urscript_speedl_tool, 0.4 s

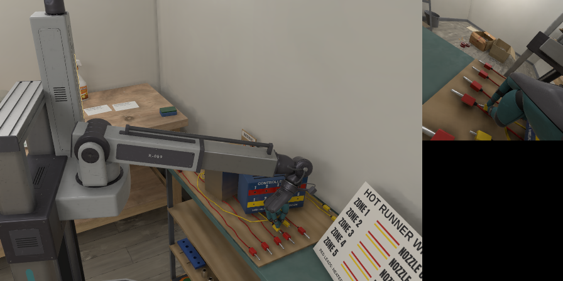R 252 998 1182, 7 99 -12, -90 0 -45, 0, tips 10 40 120, 18 48 119, 7 32 70, -8 28 64, -17 31 57. Base. Camera 1884, 1 48 88, 100 -1 0

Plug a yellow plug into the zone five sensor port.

speedl(in_tool([0.005, 0.001, 0.000, 0.00, 0.00, 0.00]), a=5)
rq_move(255)
set_thumb([0.000, 0.000, 0.000])
set_index([0.000, 0.000, 0.000])
set_middle([0.000, 0.000, 0.000])
set_ring([0.000, 0.000, 0.000])
set_little([0.000, 0.000, 0.000])
set_base([0.000, 0.000, 0.000])
